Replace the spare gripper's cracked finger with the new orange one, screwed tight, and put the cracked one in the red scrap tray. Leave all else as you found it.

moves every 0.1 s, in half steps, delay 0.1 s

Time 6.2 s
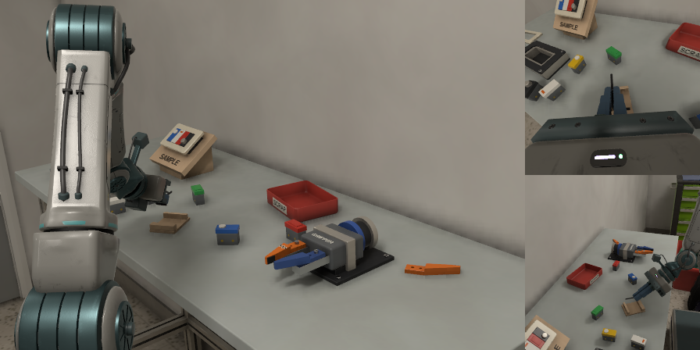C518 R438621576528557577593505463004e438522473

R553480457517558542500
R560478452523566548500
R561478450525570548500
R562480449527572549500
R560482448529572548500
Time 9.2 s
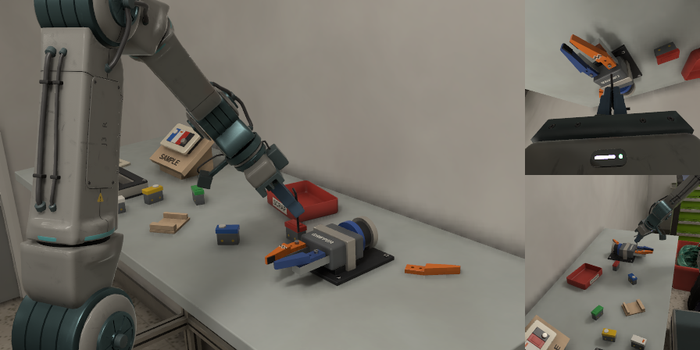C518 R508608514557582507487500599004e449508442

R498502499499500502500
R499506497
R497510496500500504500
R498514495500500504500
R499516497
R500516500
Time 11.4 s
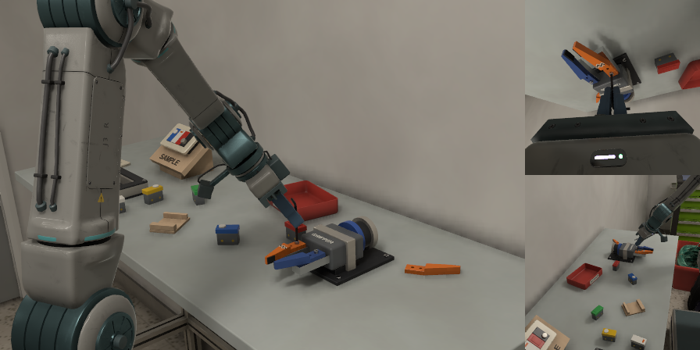C518 R507612513553584510480500598004e450508443

R505500498501496498500
R505500496501496498500
R503500495501494498500
R500500496
R499502497498496499500
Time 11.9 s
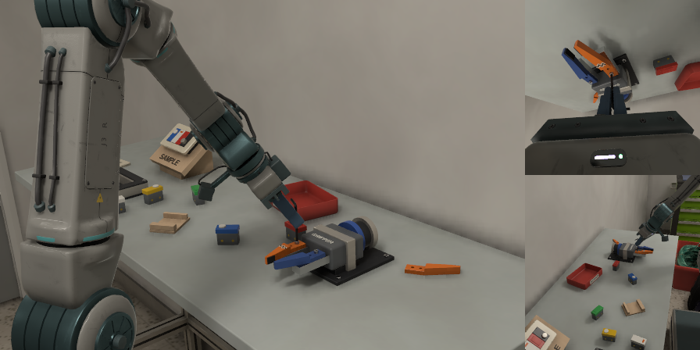C518 R507613513553584514476499597004e449508442

R500504500497496501500
hold
hold
R500504500500490500500
R500504500498476499500
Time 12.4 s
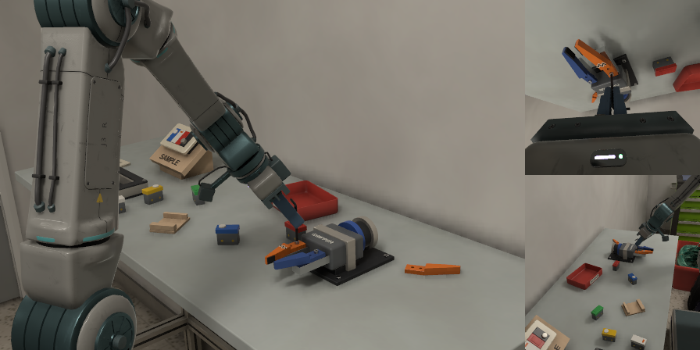C518 R507613513553584515473500596004e449508441

R500504500498462499500
R500502500498454499500
R500504500499448502500
R500504500497448501500
R501502498498452499500
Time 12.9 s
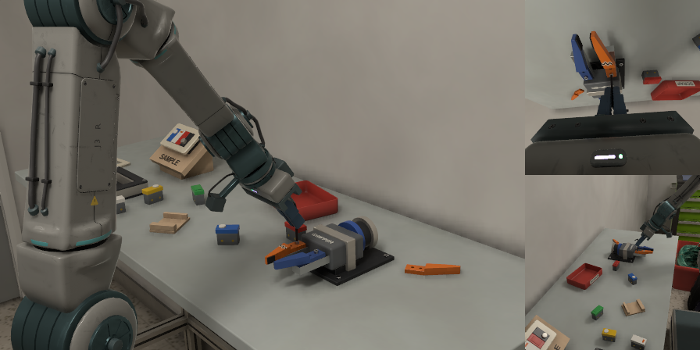C518 R507613514543584534440499580003e449507436

R501502498498458499500
R501502498498462499500
R501502498498462499500
R501502498499464497500
R503502499499466497500e531502480
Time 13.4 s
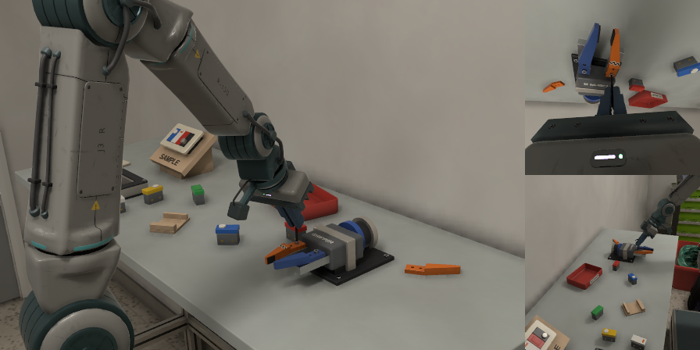C518 R506613514529584547415499553003e453506430

R503502499498468499500
R504500497498476499500
R504500497498486499500
R502500496499496497500
hold
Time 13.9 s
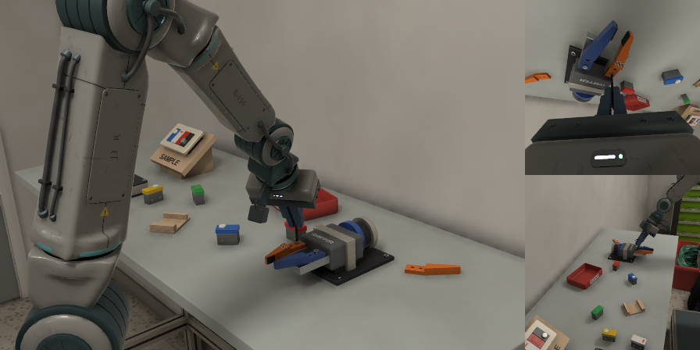C518 R506613514518584552406499535004e461507426

hold
R504502497498508499500
R504502497498516499500
R504502497498520499500
R504500497500518500500
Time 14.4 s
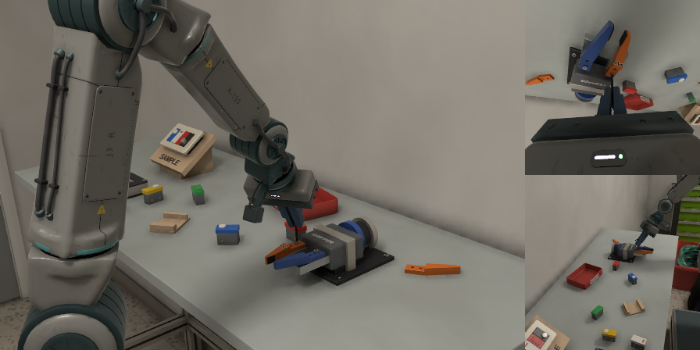C518 R506613514523584550409500542004e458507427

R504494497500512500500
R502488496
R502482496
R501482498
R499482502
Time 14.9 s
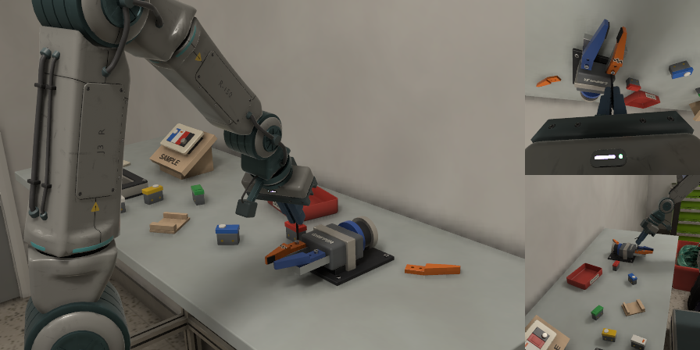C518 R507611513526584548412500548004e454506428

R496484503498496499500
R487482507494486495500
R476482517488474492500
R459488528480456486500
R447494538476442481500
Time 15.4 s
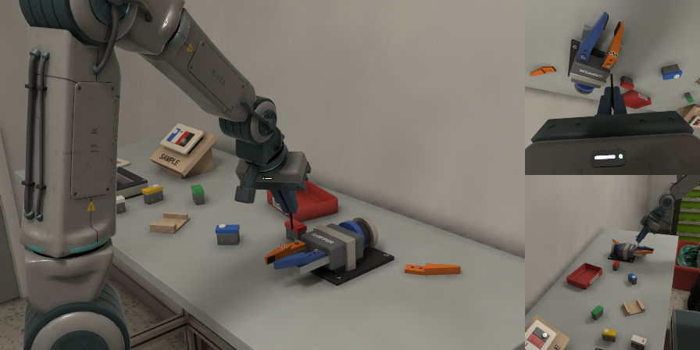C518 R503606516524585547407506536004e451505427

R439504545472432475500
R435508548470428471500
R433512549469426468500
R434512550470426467500
R435512548473426464500
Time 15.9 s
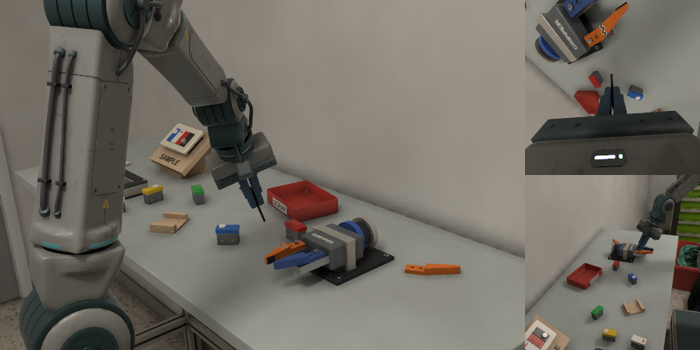C518 R487608528519591536409530470004e455507433

R437512549475426460500
R436512551476428459500
R437514553479428458500
R437514553482428455500
R438514551485428454500
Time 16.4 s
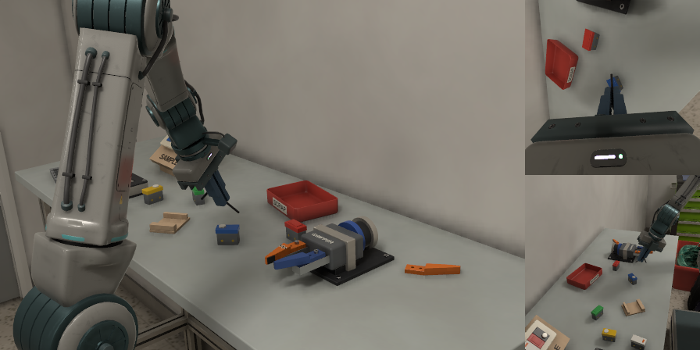C518 R471611541529590532462541417004e457511446

R439512554488428453500
R441514555489428452500
R438514556494428450500
R435514557499430450500
R433514556501430449500
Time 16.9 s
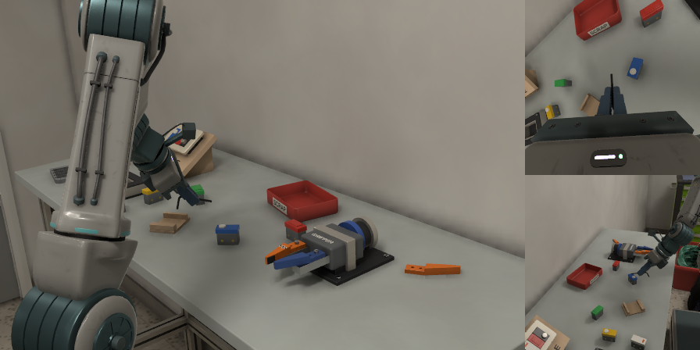C518 R455615555541578547537533413004e454515459

R435516557503428450500
R436516555506430454500e493524541
R441518551508436457500e500526540
R451522540508446466500
R462522530508460475500
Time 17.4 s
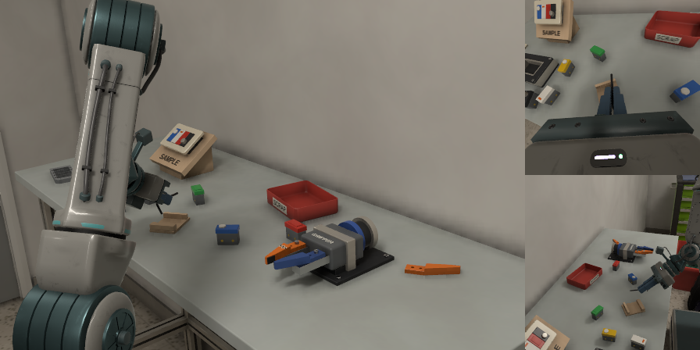C518 R439619569533560573588508453004e450521470

R478518518505476485500
R489514508504488493500
R497510501
hold
hold
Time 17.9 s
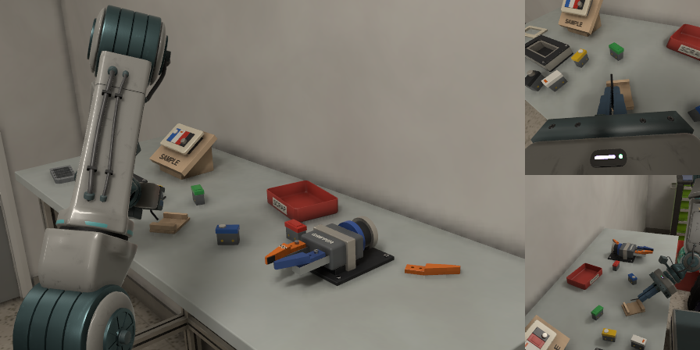C518 R434623572527554580595500468004e451525476

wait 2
R506502505498500499508
R512506513
R518512518
R518516518500498500500
R512520515
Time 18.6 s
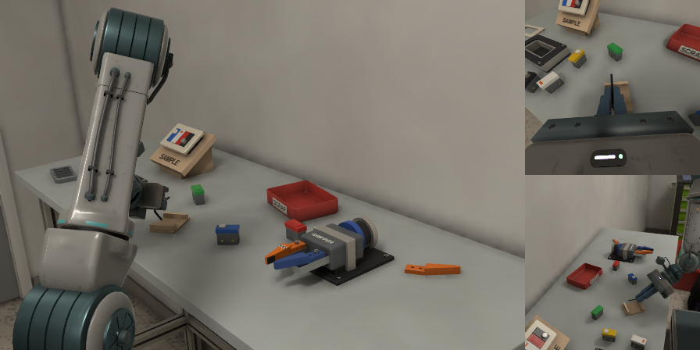C518 R437625574527555579595500468004e452527477

R504520509
R495518504
R492514503
R493516501
R495516502
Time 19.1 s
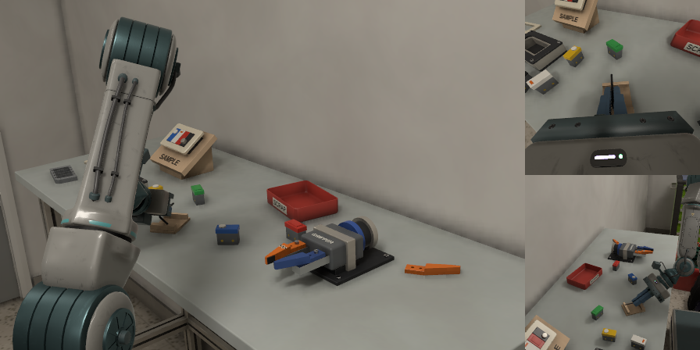C518 R437629576526555579595500469004e453530481

R495514502
R496512503
R497512501
R500508500502500501514
R501506498
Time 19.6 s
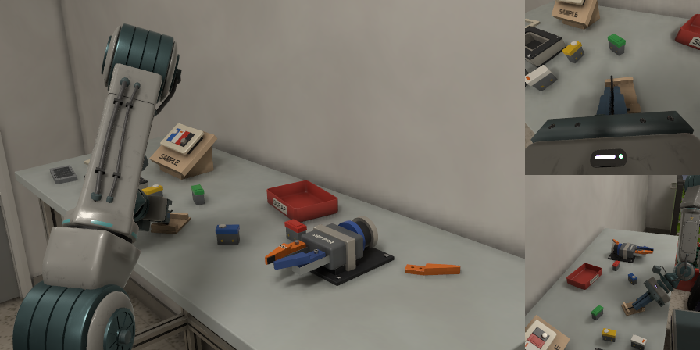C518 R436633577526555580595500469005e453533484

hold
hold
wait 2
R500488500
R500476500500500500503
R500472500499502502500
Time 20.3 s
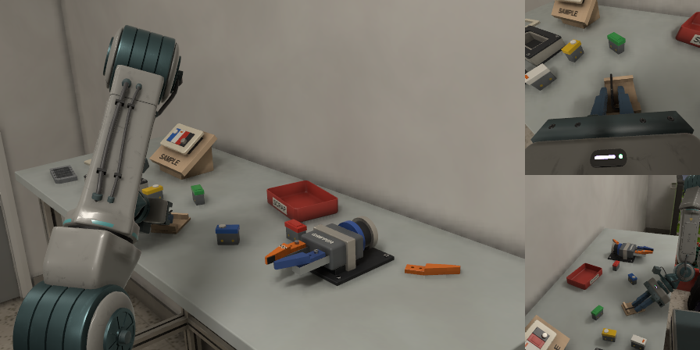C518 R436633577526554580595500469018e453533484

R502476496499504502492
R508472493503516508500
R519466485503530517500
R532460476506550528500
R541462467511566535500
